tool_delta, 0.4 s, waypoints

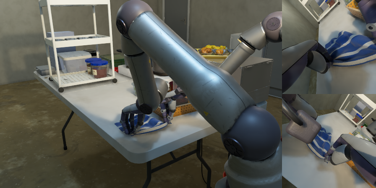R 100 444 961, -7 100 -5, -69 -1 72, 0, tips 17 42 138, 23 55 138, 6 53 139, -12 53 134. L -44 466 906, -12 99 3, 64 10 -76, 0, tips 17 -46 134, 23 -61 137, 6 -62 137, -13 -59 134. Camera 481, -1 32 95, 100 3 0

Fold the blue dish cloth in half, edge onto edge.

R500500500t502522492i499488495m500493496r499501500 L500501499498500500500t502482493i499513495m500508497r500502500
